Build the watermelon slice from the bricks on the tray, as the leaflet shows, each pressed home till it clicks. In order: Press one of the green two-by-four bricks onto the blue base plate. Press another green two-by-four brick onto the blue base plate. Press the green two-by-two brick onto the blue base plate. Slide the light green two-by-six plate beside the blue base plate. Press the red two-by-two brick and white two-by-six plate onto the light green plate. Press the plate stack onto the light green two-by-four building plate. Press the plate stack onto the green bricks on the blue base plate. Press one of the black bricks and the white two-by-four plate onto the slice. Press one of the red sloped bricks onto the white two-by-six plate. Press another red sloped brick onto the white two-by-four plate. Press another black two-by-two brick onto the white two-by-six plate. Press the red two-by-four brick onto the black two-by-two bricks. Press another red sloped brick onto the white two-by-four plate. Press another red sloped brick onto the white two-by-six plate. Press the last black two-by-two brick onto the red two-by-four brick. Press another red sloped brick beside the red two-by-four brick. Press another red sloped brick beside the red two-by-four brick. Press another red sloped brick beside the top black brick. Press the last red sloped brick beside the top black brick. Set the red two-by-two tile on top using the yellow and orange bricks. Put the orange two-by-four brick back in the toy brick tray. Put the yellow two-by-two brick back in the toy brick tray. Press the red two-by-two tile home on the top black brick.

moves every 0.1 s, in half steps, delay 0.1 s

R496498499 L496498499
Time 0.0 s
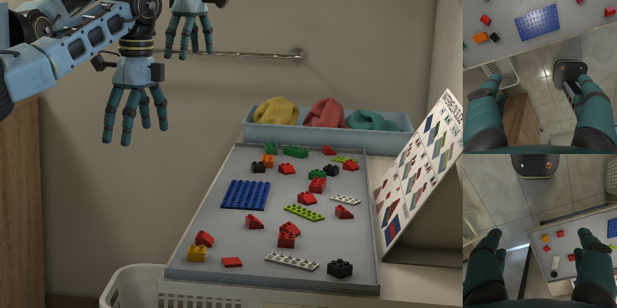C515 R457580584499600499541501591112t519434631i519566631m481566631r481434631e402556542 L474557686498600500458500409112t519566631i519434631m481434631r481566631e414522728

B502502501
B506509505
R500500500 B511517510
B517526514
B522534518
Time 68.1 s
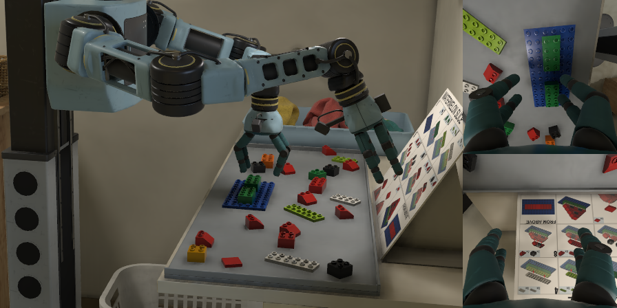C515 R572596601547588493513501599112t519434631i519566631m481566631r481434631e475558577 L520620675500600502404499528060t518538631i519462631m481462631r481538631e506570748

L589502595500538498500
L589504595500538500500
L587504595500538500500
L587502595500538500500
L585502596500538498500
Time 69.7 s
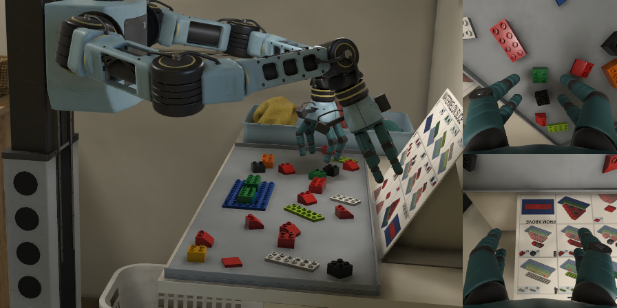C515 R572596601547588493513501599112t519434631i519566631m481566631r481434631e475558577 L556622712501600501431500572060t518538631i519462631m481462631r481538631e503560768

hold
L498498498
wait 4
Lt500504501i500496501m500496501r500504500
Lt500513502i500487502m500487502r500513501
Lt500521502i500478501m500478501r500522501
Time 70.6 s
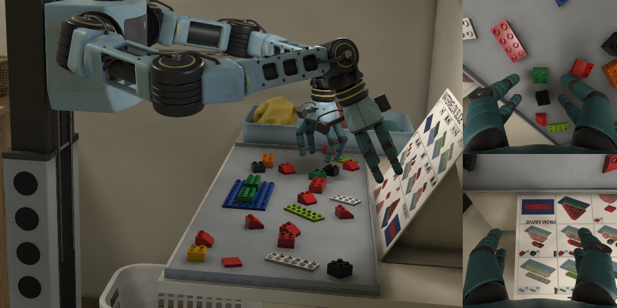C515 R572596601547588493513501599112t519434631i519566631m481566631r481434631e475558577 L556622711501600501431500572064t518540631i519460631m481461631r481539631e503560768

Lt500521500i500476499m500476499r500524499
Lt500517498i500482498m500482498
Lr500510498
hold
Lr500502500
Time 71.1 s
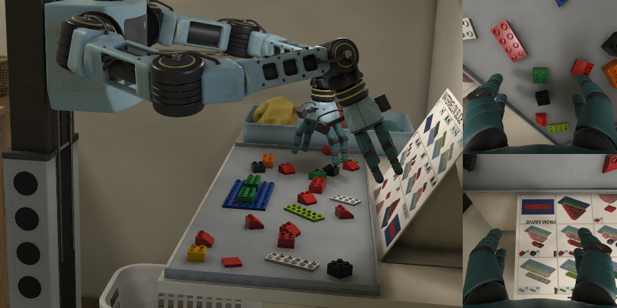C515 R572596601547588493513501599112t519434631i519566631m481566631r481434631e475558577 L556622711501600501431500572112t518566631i519435631m481435631r481565631e503560768

L498500500t500494500i500506500m500506500r500493500
Lt500487500i500512500m500512500r500487500
L496504501i500512500m500512500
L496508501t500488500i500511500m500511500r500489500
L498512500t500488500i500511500m500511500r500488500
L498514500t500488500i500511500m500512500r500488500
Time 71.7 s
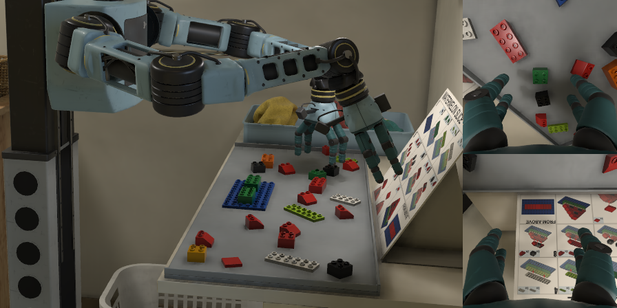C515 R572596601547588493513501599112t519434631i519566631m481566631r481434631e475558577 L556622711501600501431500572091t518553631i519446631m481446631r481553631e503561768

L498514498t500488500i500511500m500511500r500488500
L498514500t500488500i500511500m500511500r500488500e503498494
L498514500t500489500i500511500m500511500r500488500
L498510500t500495500i500511500m500510500r500495500
L498508500t500496500i500505500m500505500r500495500
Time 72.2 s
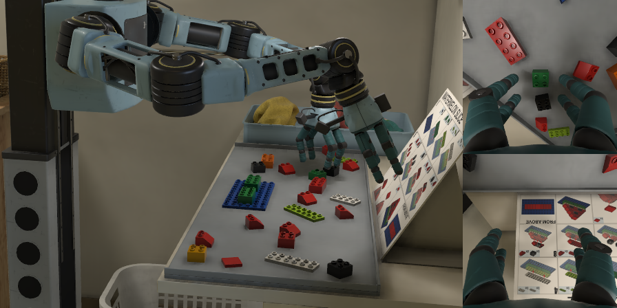C515 R572596601547588493513501599112t519434631i519566631m481566631r481434631e475558577 L556626711501600501431500572057t518535631i519461631m481462631r481537631e503561768

Li500505500m500504500r500497500
Lt500495499i500506499m500506499r500492499
Lt500499500i500501500m500501500r500499500
Li500501500m500501500r500499500
Li500499500r500502500
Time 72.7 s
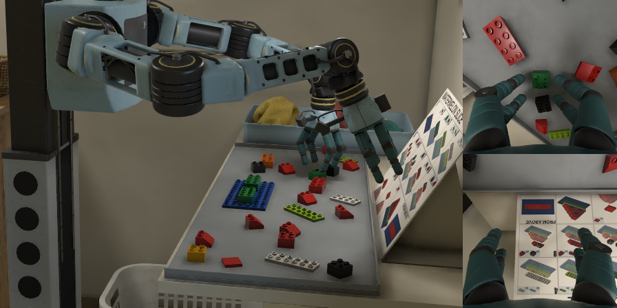C515 R572596601547588493513501599112t519434631i519566631m481566631r481434631e475558577 L556627711501600501431500572045t518530631i519469631m481469631r481530631e503561767

Lt500501500
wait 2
L498500500e507472493
L501502506500498500500e511448492
L503500508
L503500510
hold
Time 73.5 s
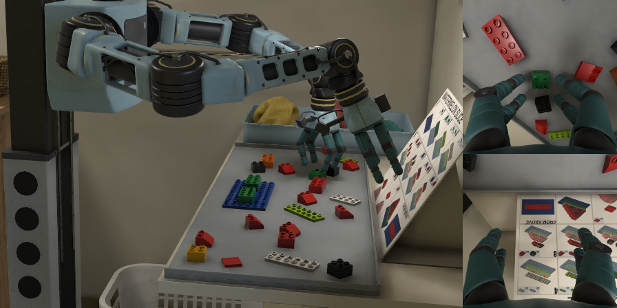C515 R572597601547588493513501599112t519434631i519566631m481566631r481434631e475559577 L556627711501600501430500572046t518531631i519469631m481469631r481531631e504555767

hold
hold
hold
Lt500492500i500508500
Lt500484501i500510501
Lt500484501i500510501
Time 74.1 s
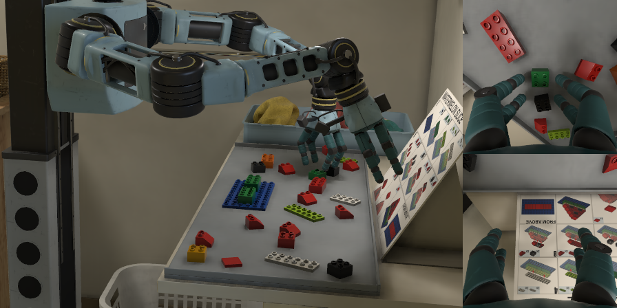C515 R572596601547588493513501599112t519434631i519566631m481566631r481434631e475559577 L556627712501600501430500571044t518530631i519470631m481469631r481531631e504555767

Lt500483499i500510500
Lt500487498i500511499
Li500512498
Li500512498
Li500510498
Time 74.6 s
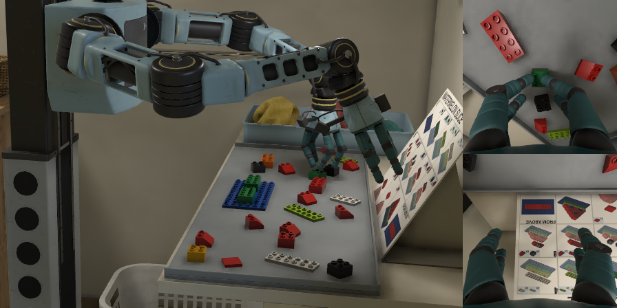C515 R572596601547588493513501599112t519434631i519566631m481566631r481434631e475559577 L556627712501600501430500572005t518507630i519485631m481469631r481531631e504555767

hold
hold
L498498502500498500500t500521501i500480501m500503500r500497500
L500500502500496500500t500524501i500476501m500499500r500500501
L501500506500492500500t500522500m500499500r500500501
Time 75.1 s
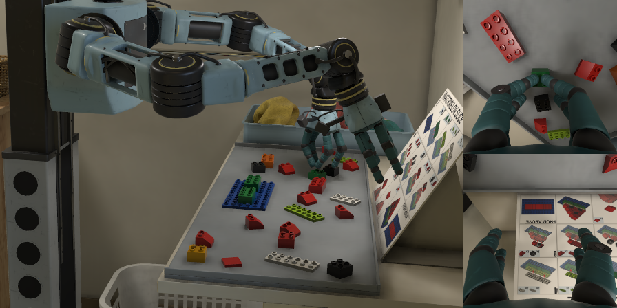C515 R572596601547588493513501599112t519434631i519566631m481566631r481434631e475559577 L556627712501600501430500571012t518515631i519486631m481470631r481530631e504555767

L503500508500490500500i500488500m500499500r500501500
L504500512500488498500t500504500
L504500512500490498500
L503500510500492500500
L501500506500494500500
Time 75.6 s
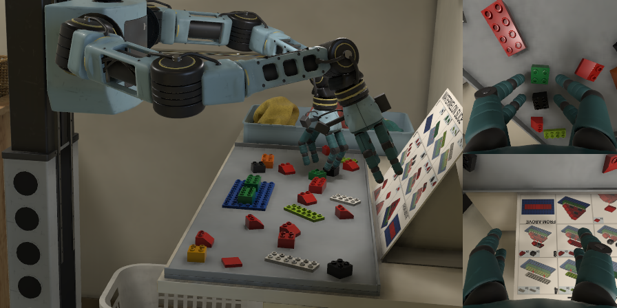C515 R572596601547588493513501599112t519434631i519566631m481566631r481434631e475559577 L557627714501600501425500566046t518531631i519469631m481469631r481531631e504555768

L501500504500496500500
hold
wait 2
L498502500
L498508500
L498516500
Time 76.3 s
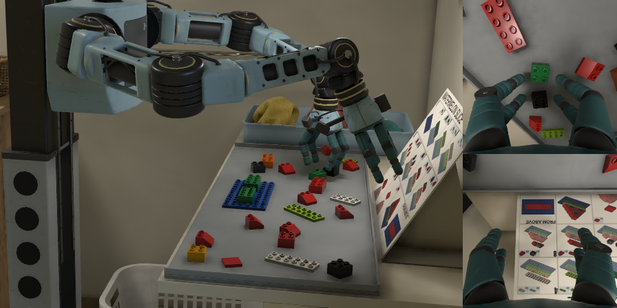C515 R572596601547588493513501599112t519434631i519566631m481566631r481434631e475559577 L558628715501600501423500564046t518531631i519469631m481469631r481531631e504555768

L498522500
L498526500
L500526500
L498524500e503506490
L498518500
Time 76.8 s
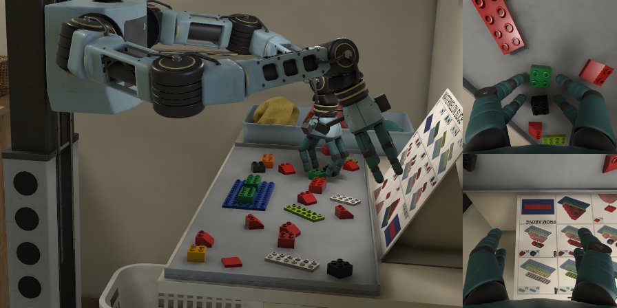C515 R572596601547588493513501599112t519434631i519566631m481566631r481434631e475559577 L558632715501600501423500564046t518531631i519469631m481469631r481531631e504557767

hold
hold
hold
hold
Lt500483500i500510501
hold
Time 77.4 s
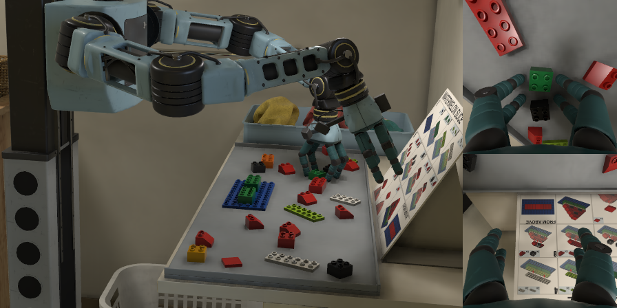C515 R572596601547588493513501599112t519434631i519566631m481566631r481434631e475558577 L558635714501600501423500564046t518531631i519469631m481469631r481531631e505557766

Lt500483500i500511500
Lt500485498i500512499
Lt500487498i500513498
Lt500486497i500513498
Lt500486496i500515497
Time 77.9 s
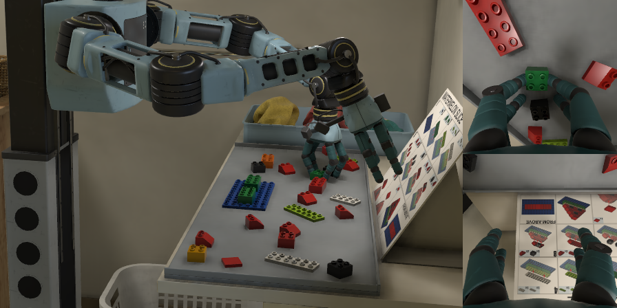C515 R572596601548588493513501599112t519434631i519566631m481566631r481434631e475558577 L558634714501600501424500564021t518514632i519477633m481469631r481531631e505557766

Lt500486495i500516496
hold
Lt500488494
Lt500489494
hold
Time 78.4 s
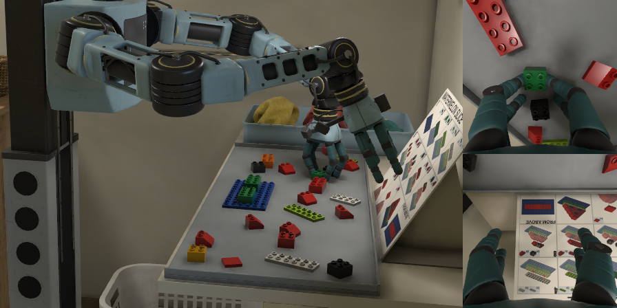C515 R572596601547588493513501599112t519434631i519566631m481566631r481434631e475558577 L558634715501600501424500564020t518511632i519475634m481469631r481531631e505557766

Lt500489495
Lt500489496
hold
hold
hold
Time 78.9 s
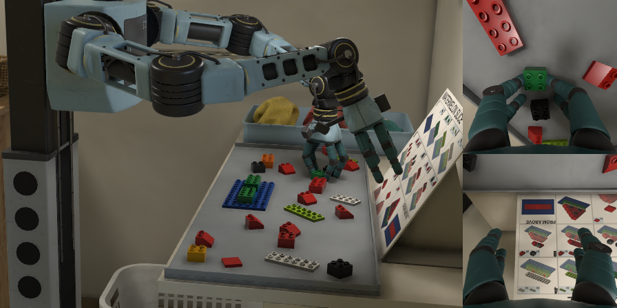C515 R572596601547588493513501599112t519434631i519566631m481566631r481434631e475558577 L558634714501600501423500564020t518511632i519475634m481469631r481531631e505557766

Lm500488500
hold
hold
hold
hold
hold
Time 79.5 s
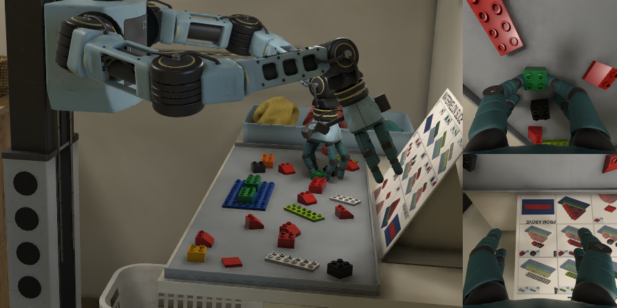C515 R572596601547588493513501599112t519434631i519566631m481566631r481434631e475558577 L558634715501600501423500564020t518511632i519475634m481457631r481531631e505557766

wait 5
L498498502
L498492502
L498480500
L498470500i500517496
L496464501t500485494
L496464501t500481491
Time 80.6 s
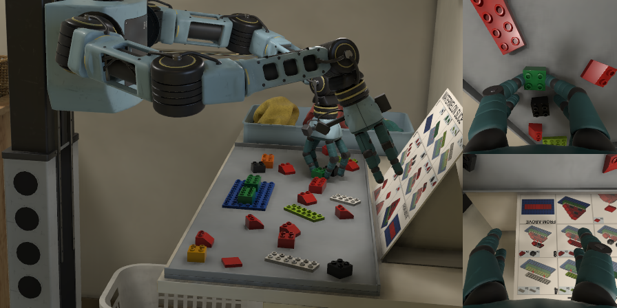C515 R572597601547588493513501599112t519434631i519566631m481566631r481434631e475558577 L558632714501600501423500564020t518510632i519475634m481457631r481531631e504556767

L498468502t501478489
L498476500t501477487
L498486500t501479487
Lt500483489
hold
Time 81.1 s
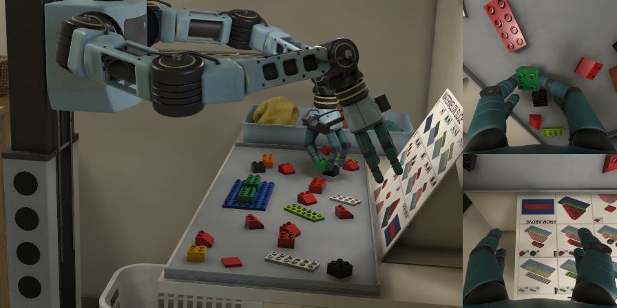C515 R572596601547588493513501599112t519434631i519566631m481566631r481434631e475558577 L558626715501600501423500564019t519501628i519466635m481457631r481531631e504554768

hold
L498502500
L498508500
L498518500
L498526500
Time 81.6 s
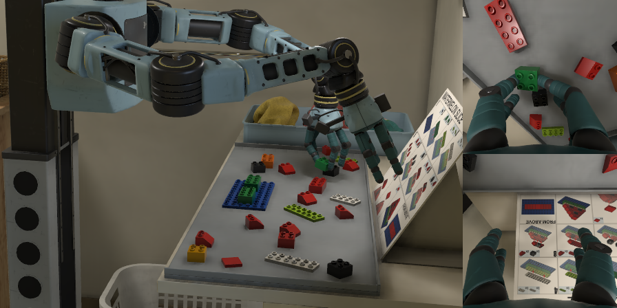C515 R572596601547588493513501599112t519434631i519566631m481566631r481434631e475558577 L558627715501600501423500564019t519500628i519466635m481457631r481531631e504554768

L498530500
L498530500
L498526502
L498520502
hold
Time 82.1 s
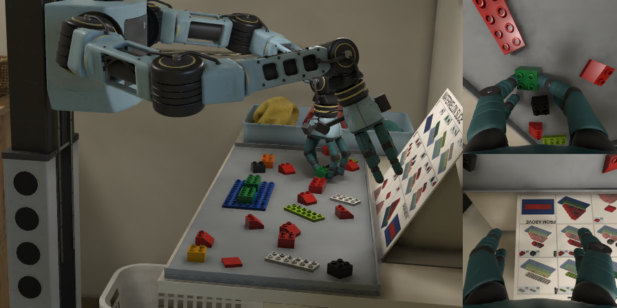C515 R572596601547588493513501599112t519434631i519566631m481566631r481434631e475558577 L558632714501600501423500564019t519500628i519466635m481457631r481531631e505556766

hold
L498500500
hold
hold
Lt500518504i500513498
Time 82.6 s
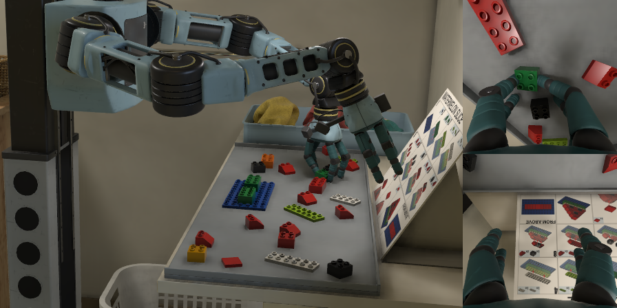C515 R572596601547588493513501599112t519434631i519566631m481566631r481434631e475558577 L558634715501600501423500564019t519500627i519465635m481457631r481531631e505557766

Li500514498
Lt500519504
Lt500519501i500508498
Lt500518500i500506499
Lt500504500i500504499
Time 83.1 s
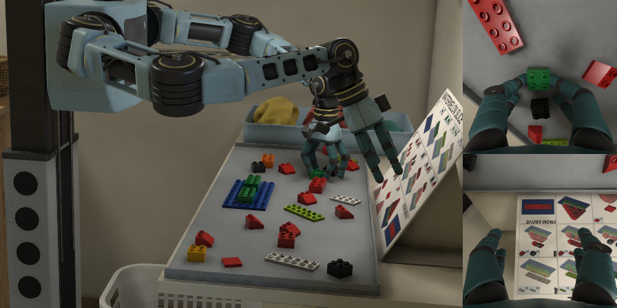C515 R572596601547588493513501599112t519434631i519566631m481566631r481434631e475558577 L558634715501600501423500564027t519521631i519477633m481457631r481531631e505557766

Lt500494500
Lt500490500
Lt499493500
hold
hold
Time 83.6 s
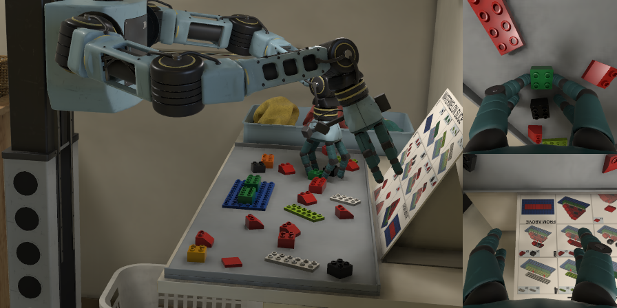C515 R572596601547588493513501599112t519434631i519566631m481566631r481434631e475558577 L558634715501600501423500564027t519523632i519480633m481457631r481531631e505557766

hold
L498496500
L498490500
L498480500
L498472500
L498466500
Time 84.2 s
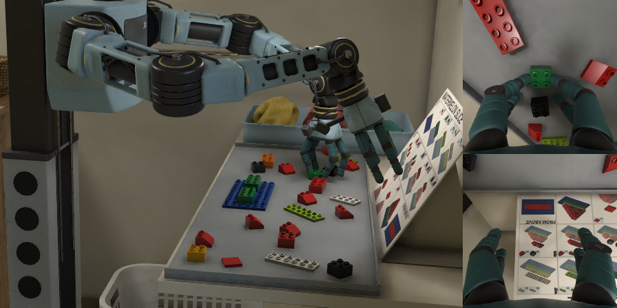C515 R572596601547588493513501599112t519434631i519566631m481566631r481434631e475558577 L558632715501600501423500564027t518522632i519479633m481457631r481531631e504556766

L498466500
L498470500
L498476500
hold
hold
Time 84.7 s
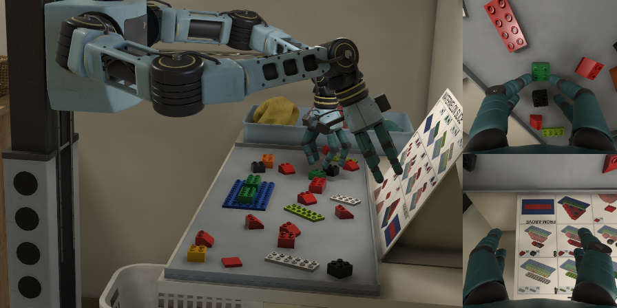C515 R572596601547588493513501599112t519434631i519566631m481566631r481434631e475558577 L558626715501600501423500564023t518520632i519481632m481457631r481531631e504554768

hold
hold
L496500501t500511500i500488499m500511500
L496502501500502500500
L496504501
L496506501
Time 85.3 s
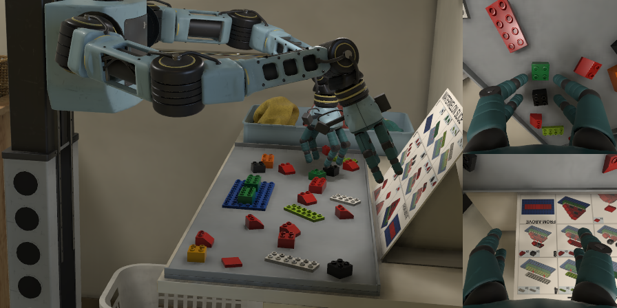C515 R572596601547588493513501599112t519434631i519566631m481566631r481434631e475558577 L558626714501600501424500565041t518529632i519472632m481465631r481531631e504554768

L498510502
L498512502
L498516502m500501500
L498520500
L498524500
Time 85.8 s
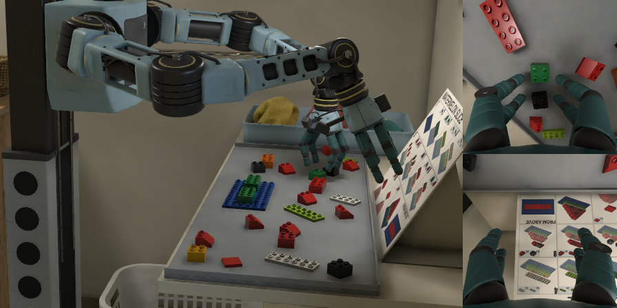C515 R572596601547588493513501599112t519434631i519566631m481566631r481434631e475558577 L558629715501600501424500565046t518531632i519469631m481468631r481531631e504555767

L498526500
L498524500
L496522501
L496516501
L496510501
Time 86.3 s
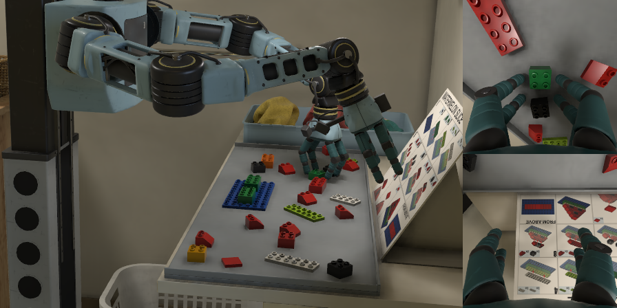C515 R572596601547588493513501599112t519434631i519566631m481566631r481434631e475558577 L558634715501600501424500565046t518531632i519469631m481469631r481531631e504557766

L498506500
hold
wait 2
Lt500494500i500506500m500505500r500495500
hold
Lm500505500r500495500
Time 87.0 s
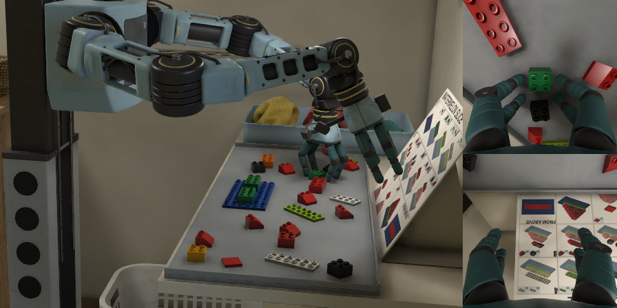C515 R572596601547588493513501599112t519434631i519566631m481566631r481434631e475558577 L558635714501600501424500565045t518531632i519470631m481469631r481531631e504558766

Lt500494500i500506500m500506500r500495500
Lt500494500i500506500m500506500r500495500
Lt500494500i500506500m500506500r500495500
Lt500494500i500506500m500506500r500495500
Lt500493500i500506500m500506500r500495500
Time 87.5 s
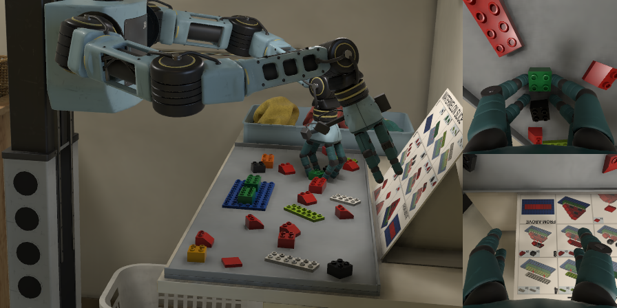C515 R572596601547588493513501599112t519434631i519566631m481566631r481434631e475558577 L558635714501600501424500565028t518522632i519478632m481477631r481523631e504558766

Lt500493499i500507499m500506500r500495500
L498502502t500493499i500507499m500506500r500495500
Lt500498499i500503499m500506500r500495500
Lm500506500r500495500
Lm500506500r500495500
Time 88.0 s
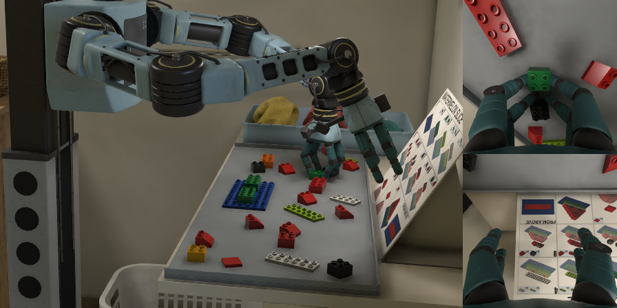C515 R572596601547588493513501599112t519434631i519566631m481566631r481434631e475558577 L558634715501600501424500565023t518518632i519479632m481485631r481516631e504558766

Lm500491500r500510500
Lm500491499r500510500
hold
Lm500490500r500511500
Lm500488501r500511500
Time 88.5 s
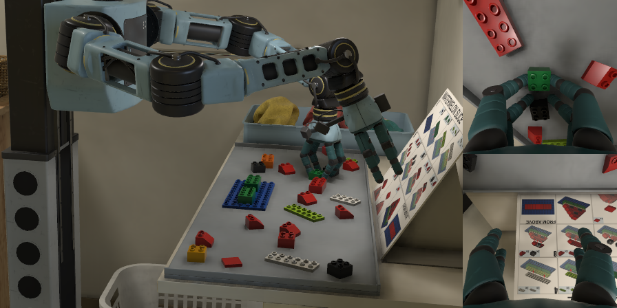C515 R572596601547588493513501599112t519434631i519566631m481566631r481434631e475558577 L558634715501600501424500565024t518519632i519479632m481481631r481522631e504558766

Lm500488501r500510500
Lm500490500
hold
Lr500502500
hold
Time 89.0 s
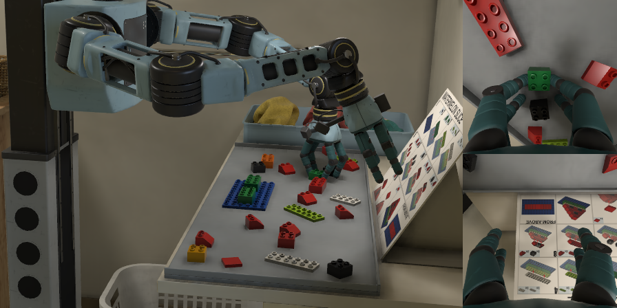C515 R572596601547588493513501599112t519434631i519566631m481566631r481434631e475558577 L558634715501600501424500565024t518519632i519479632m481468631r481533631e504558766

hold
L498498500
L498492500
L498482500
L498470500
L498462500
L498462500
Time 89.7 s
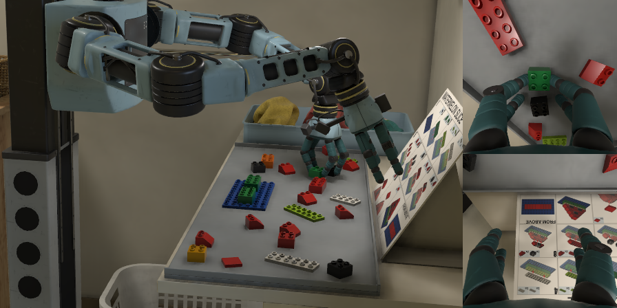C515 R572596601547588493513501599112t519434631i519566631m481566631r481434631e475558577 L558632715501600501424500565023t518518632i519480632m481466631r481534631e504557767

L498468500
L498476500
hold
hold
hold
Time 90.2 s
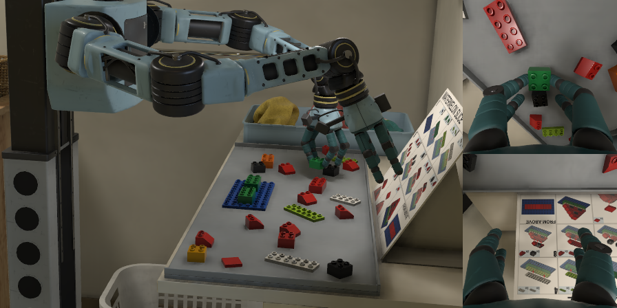C515 R572596601547588493513501599112t519434631i519566631m481566631r481434631e475558577 L558626715501600501424500565023t518518632i519480632m481466631r481534631e504554768

L498498502
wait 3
L487490492500494500500
L473480481500490500500
L453474466500482500500
L435472452500476500500e502484498
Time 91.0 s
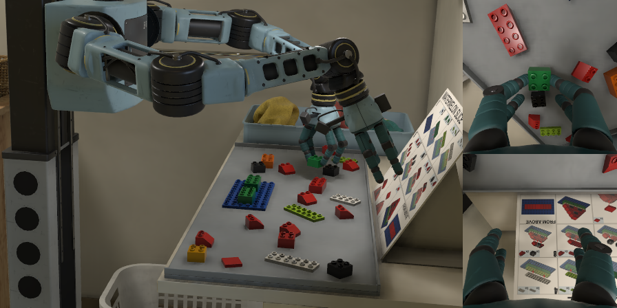C515 R572596601547588493513501599112t519434631i519566631m481566631r481434631e475558577 L555624713501600501422500562023t518518632i519480632m481466631r481534631e504553768

L424478442500472500500
L419484436498470500500
L417490434498468500500
L417494434498468500500
L417496434498470500500
